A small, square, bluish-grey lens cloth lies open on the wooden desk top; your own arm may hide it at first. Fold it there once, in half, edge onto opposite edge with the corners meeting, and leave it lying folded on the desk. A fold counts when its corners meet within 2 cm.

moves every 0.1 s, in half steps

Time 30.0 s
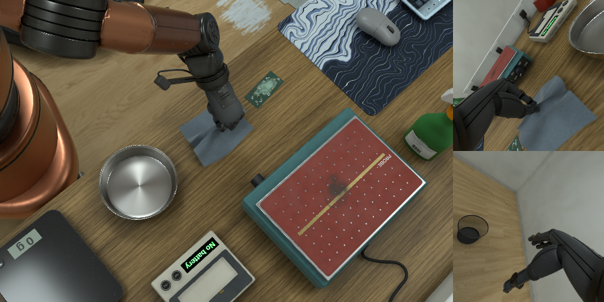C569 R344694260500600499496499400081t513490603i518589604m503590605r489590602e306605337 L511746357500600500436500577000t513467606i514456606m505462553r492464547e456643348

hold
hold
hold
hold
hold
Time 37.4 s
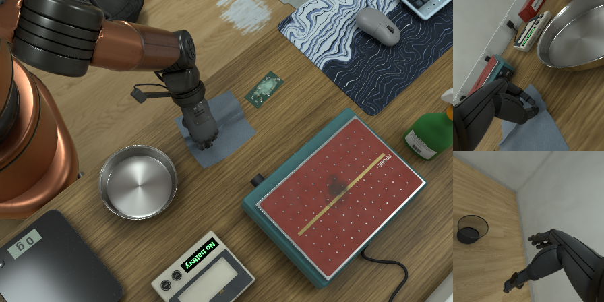C569 R344694260501600499496499400081t513490603i518589604m503590605r489590602e306605337 L499753351500600500443500582000t513469603i514453604m505463558r492466552e454646343

Lt500500501i500499500m500500499
Lt500495499i500504499
Lt501492498i501507498m500500498r500499498
Li501508497
Lt500493498m500500497r500500498
Lr500499498
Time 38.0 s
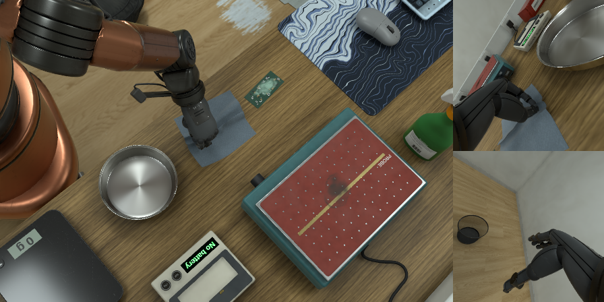C569 R344694260501600499496499400081t513490603i518589604m503590605r489590602e306605337 L499753351500600500443500582000t513467603i514455604m505463555r492465549e454646343

Lm500499498
L500502500
L500496500m500499499r500499499
L500488500t501493497
L500480500m500500499
L500478500
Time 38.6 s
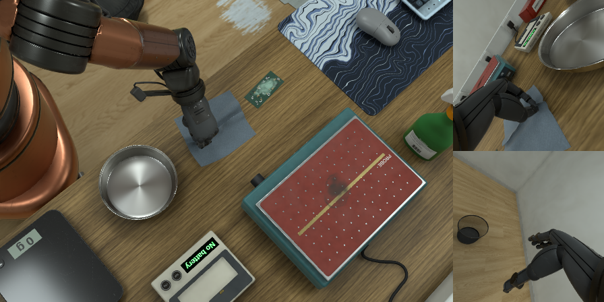C569 R344694260500600499496499400081t513490603i518589604m503590605r489590602e306605337 L499751351500600500443500582000t513467603i514455604m505462553r492463547e454644343

L500486500i501507498
hold
hold
hold
hold
Li501507497
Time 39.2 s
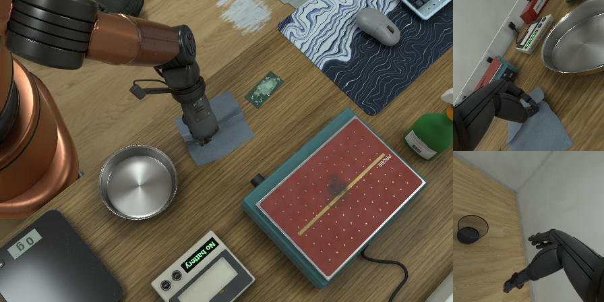C569 R344694260501600499496499400081t513490603i518589604m503590605r489590602e306605337 L499749351500600500443500582000t513467603i514456604m505462553r492463547e453642344

hold
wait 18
L500500500t500493498i501506498
L500502500t500498499i500501499m500500503r500502503
L500504500t499505501i499494501m500502505r500501504
Lt499508501i499490501m500500506r500502506
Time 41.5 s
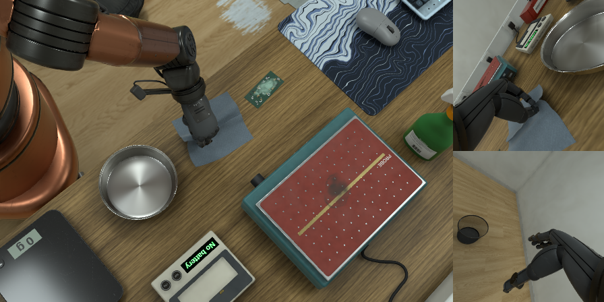C569 R344694260501600499496499400081t513490603i518589604m503590605r489590602e306605337 L499750351500600500443500582000t513469603i514453604m505464556r492465550e453643344

L498498499t499509501m500500504r500501505
L499494502t500505501m500500502r500501504
L505486504m500500502
L512482509m500500502r500500502
L526486517m500500502r500500501
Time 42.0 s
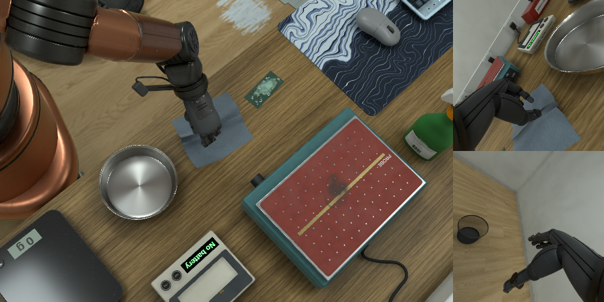C569 R344694260501600499496499400081t513490603i518589604m503590605r489590602e306605337 L501747352500600500443500582008t513476605i513446605m505463560r492466555e453641344

L537494526m500500502
L538500528
L532504523
L516502513
L505500504
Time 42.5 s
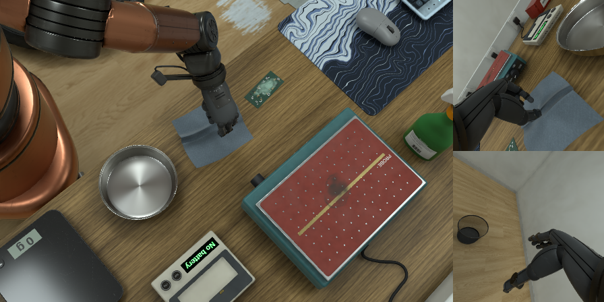C569 R344694260501600499496499400081t513490603i518589604m503590605r489590602e306605337 L508747358500600500443500582008t513476605i513446605m505463562r492466555e457644349

hold
L500500500
L500502500t500499499
L497506497500504500500t500494498i500503499r500500499
L495512496500508500500t500499500i500502500r500501500
L496516499500508500500t500497500i500502500r500500499
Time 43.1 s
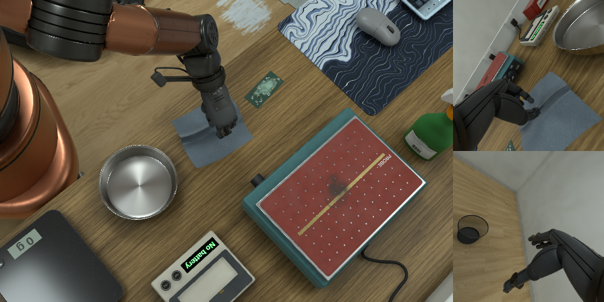C569 R344694260501600499496499400081t513490603i518589604m503590605r489590602e306605337 L508749357500600500446500584005t513473604i513447605m505463562r492466555e457646348

L498518499500508500500t501494499i501505499m500500498r500500498
L500516500t501489497i501509497m500500497
L500512500t500503501i500499501m500500501r500500501
L500510500i499496502m500500502
L500508500t499508502
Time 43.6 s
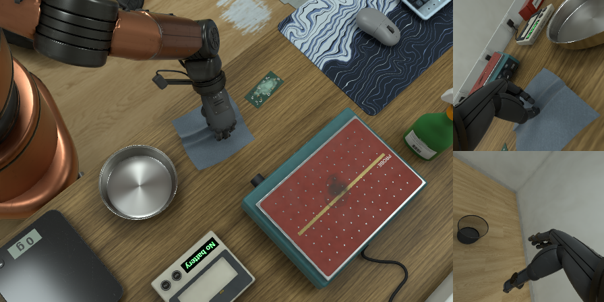C569 R344694260501600499496499400081t513490603i518589604m503590605r489590602e306605337 L508753357500600500448500586002t513471604i513450605m505463562r492466555e459649349

L500504500
Li499498500
Lt499503500i499497500
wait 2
Lt500498501i500502501
hold
Lt500496500i500504500
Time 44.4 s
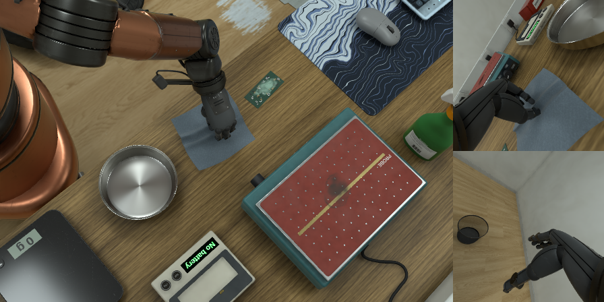C569 R344694260501600499496499400081t513490603i518589604m503590605r489590602e306605337 L508753357500600500448500586003t513472605i513450606m505463562r492466555e459649349

Lt500494500i501506500
Lt500494500i501506500
Li501506499
Lt500495500i501508498
Lt500494500
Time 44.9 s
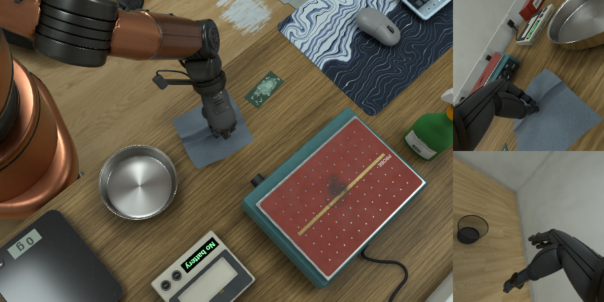C569 R344694260501600499496499400081t513490603i518589604m503590605r489590602e306605337 L508753357500600500448500586000t513466605i514454606m505463562r492466555e459649349

Li500502499
Lt500493498i501508498
Lt501487496i502512496m500500498r500500498
Lt502485494i503515494m500500497
Lr500500497
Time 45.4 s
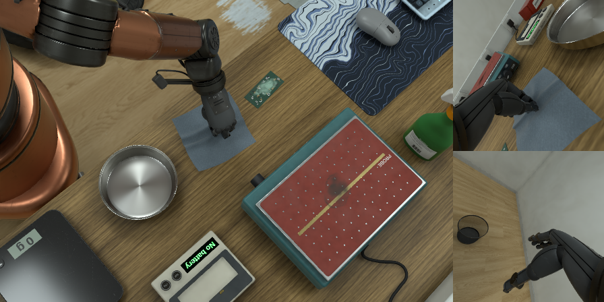C569 R344694260501600499496499400081t513490603i518589604m503590605r489590602e306605337 L508753357500600500448500586000t512464605i514457605m505463560r492466554e459649349

Lm500500497
Lr500500498
Lt502485495m500500497r500500498
Lr500500498
L500504500m500500498r500500498
L500498500t501491497i501507497m500500501r500499500
L500492500t501504499i500495500m500500504r500500503
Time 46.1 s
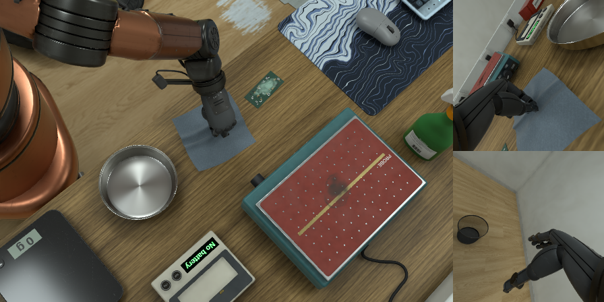C569 R344694260500600499496499400081t513490603i518589604m503590605r489590602e306605337 L508752357500600500448500586000t512464605i514457605m505463557r492466550e458649349

L501486498t502509499i499487500m500500506r500501505
L501484496t501513499i499487500r500501505
L501488496502500501500i499491500m500500502r500500503
L503494497m500500501
L503500497
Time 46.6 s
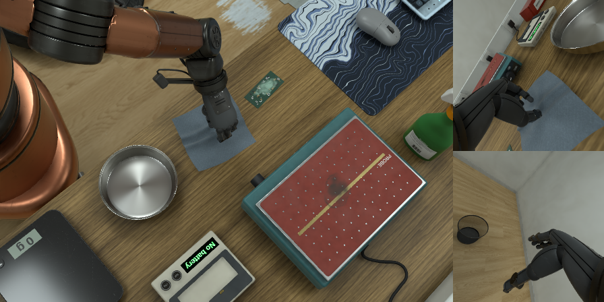C569 R344694260500600499496499400081t513490603i518589604m503590605r489590602e306605337 L508750356500600501448499586011t513477604i513444605m506463562r492466556e458647348

hold
L501502498
L501504498
L500506500
L499506502e500508496
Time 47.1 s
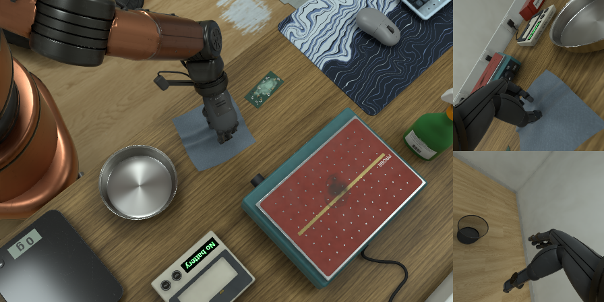C569 R344694260500600499496499400081t513490603i518589604m503590605r489590602e306605337 L509751356500600501448499586011t513478604i513444605m506463562r492466556e458648348

L500506500e500512494
L500508500
L500510500
L499510502
L499506502
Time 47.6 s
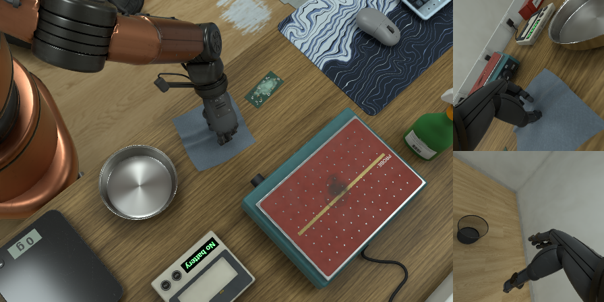C569 R344694260501600499496499400081t513490603i518589604m503590605r489590602e306605337 L509753356500600501448499586011t513478604i513444605m506463562r492466556e458650347

hold
L499506502501500503500
hold
hold
Lt500495500i500503500
hold
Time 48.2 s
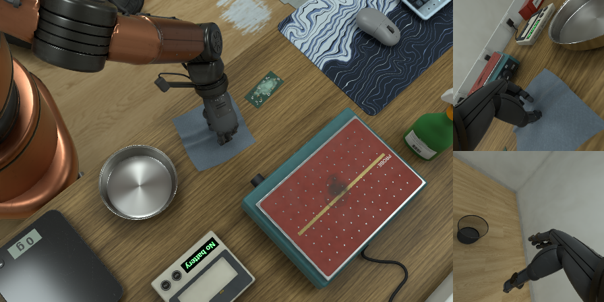C569 R344694260501600499496499400081t513490603i518589604m503590605r489590602e306605337 L509753356499600501448499586010t513477604i513445605m506463562r492466556e458650347

Li500504500
Lt500496500i500504500
Lt500496500i501505500
Li501505500
Lt500496500i501506500
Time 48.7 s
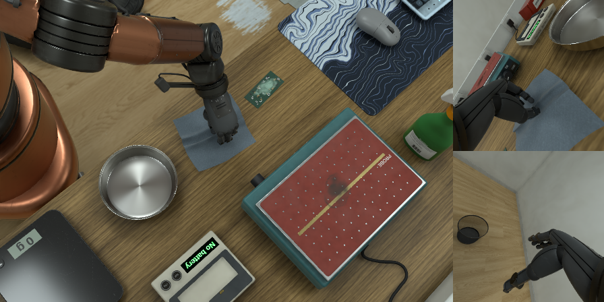C569 R344694260501600499496499400081t513490603i518589604m503590605r489590602e306605337 L509753355499600501448499586003t513471604i513447606m506463562r492466556e458650347

Lt500496500i501507499
Lt500496500i501508499
Lt500496500i501508499
Lt500496500
Lt500496500i501506499
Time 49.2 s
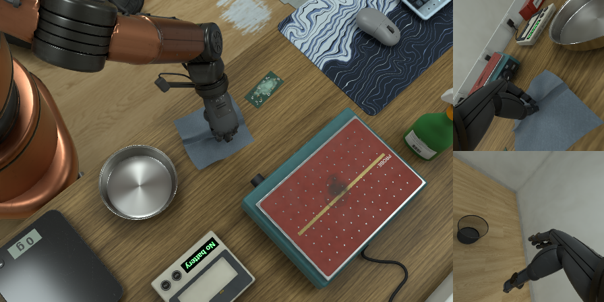C569 R344694260501600499496499400081t513490603i518589604m503590605r489590602e306605337 L509753355499600501448499586000t513466605i514453606m506463562r492466556e458650347

Lt500495500i501507499
Lt499494499i500503499
Lt500494498i501508498
Lt500489496i502513495m500500498r500500498
Lt501487495i503516494m500500497
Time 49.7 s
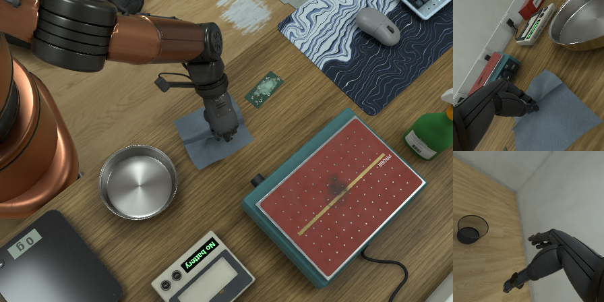C569 R344694260501600499496499400081t513490603i518589604m503590605r489590602e306605337 L509753356499600501448499586000t513465605i513453606m506463562r492466555e458650347

Lr500500497
Lm500500497
Lr500500498
Li501516494m500500497r500500498
Lr500500498
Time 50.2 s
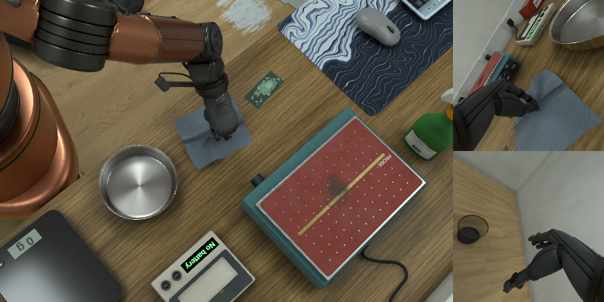C569 R344694260501600499496499400081t513490603i518589604m503590605r489590602e306605337 L509752356499600501448499586000t514465605i514453607m506463557r492466551e458650348

Lm500500497r500500498
Lr500500498
Lm500500498r500500498
Lm500500498r500499498
hold
Lm500499498r500499499
Lm500499499r500499499
hold
L499506502r500499499
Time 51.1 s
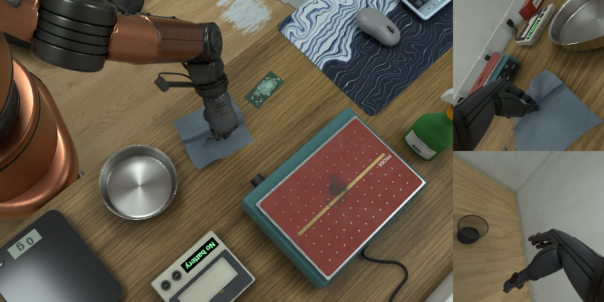C569 R344694260501600499496499400081t513490603i518589604m503590605r489590602e306605337 L509752356499600501448499586000t513465605i513453606m506462553r492465547e458650347

L500496500500500500500
L502484501497500497500
L503470499491500494500
L500464500486500492500
L501462496483500489500
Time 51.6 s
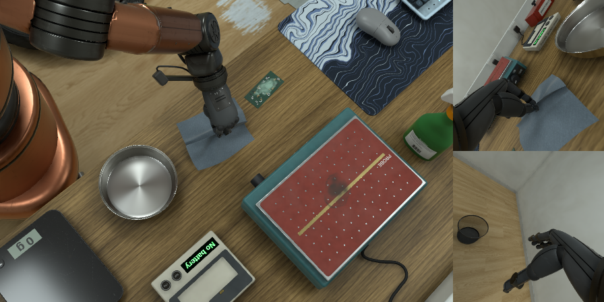C569 R344694260501600499496499400081t513490603i518589604m503590605r489590602e306605337 L509746355504600494449508585000t513465605i513453606m506462553r492464547e458646349

L504464495483500489500
L504476495488500493500
hold
hold
hold
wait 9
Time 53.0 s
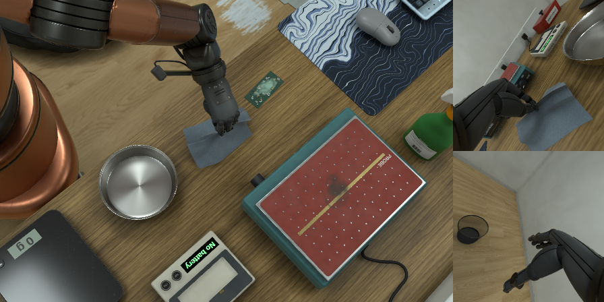C569 R344694260500600499496499400081t513490603i518589604m503590605r489590602e306605337 L510742354508599487449516585000t513465605i513453606m506462553r492464547e458644351

hold
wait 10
L502484494490500494500
L506470490479500487500
L510462487474500485500
L510466480472500484500
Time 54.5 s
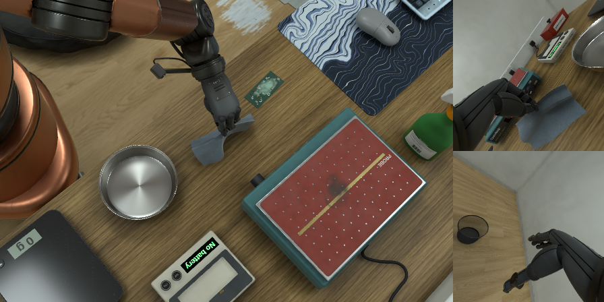C569 R344694260501600499496499400081t513490603i518589604m503590605r489590602e306605337 L511737352515596475451530582000t513465605i513453606m506462553r492464547e459642354

L511472478472500484500
L511478478472500484500
L510486485474500483500
L508494490476500484500
L504498495484500491500
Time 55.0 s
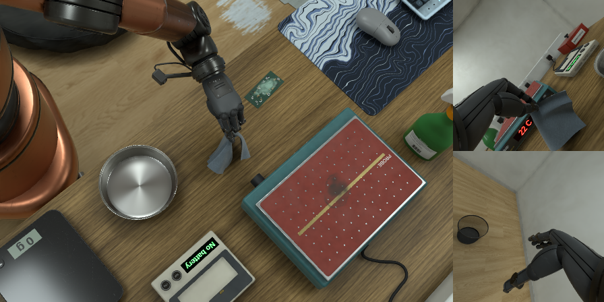C569 R344694260501600499496499400081t513490603i518589604m503590605r489590602e306605337 L514732346529583453457555572000t513465605i513454606m506462553r492464547e462646358

hold
hold
hold
hold
hold
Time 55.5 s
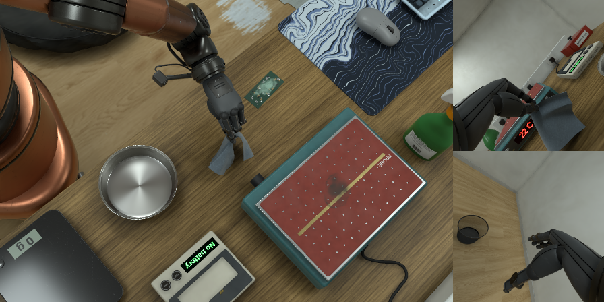C569 R344694260500600499496499400081t513490603i518589604m503590605r489590602e306605337 L515732346530582451458557570000t513465605i513454606m506462553r492464547e462647359

hold
hold
hold
hold
hold
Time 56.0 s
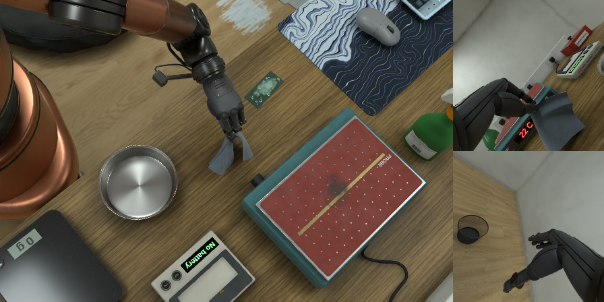C569 R344694260500600499496499400081t513490603i518589604m503590605r489590602e306605337 L515732346529582451458557570000t513465605i513454606m506462553r492464547e462647359

hold
hold
hold
hold
hold
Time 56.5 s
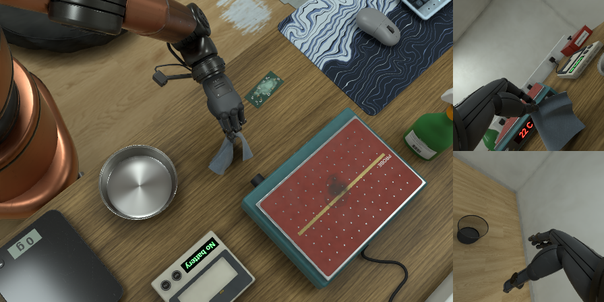C569 R344694260500600499496499400081t513490603i518589604m503590605r489590602e306605337 L515732346529582451458557570000t513465605i513454606m506462553r492464547e462647359

hold
hold
hold
hold
hold
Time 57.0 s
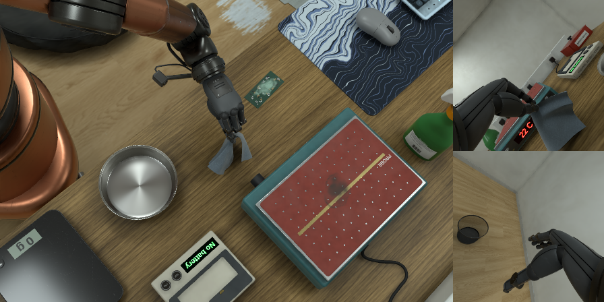C569 R344694260500600499496499400081t513490603i518589604m503590605r489590602e306605337 L515732346530582451458557570000t513465605i514454606m506462553r492464547e462647359

hold
hold
hold
hold
hold
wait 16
